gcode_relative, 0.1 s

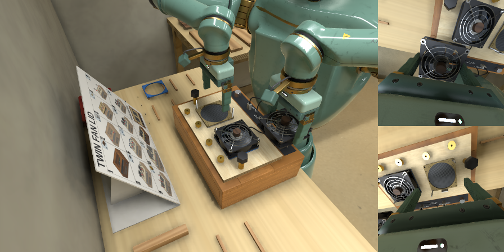R 412 -74 189, 0 0 -100, -33 -94 0, 108. L 400 142 207, 0 0 -100, -34 -94 0, 91. Base. Camera 843 323 660, -44 -55 -71, -74 67 -6

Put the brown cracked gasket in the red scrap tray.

T1 G91 G1 X0.7 Y-1.0 Z-7.5
T2 G91 G1 X0.0 Y0.0 Z0.0 A0.0 B0.0 C0.0 S81.1
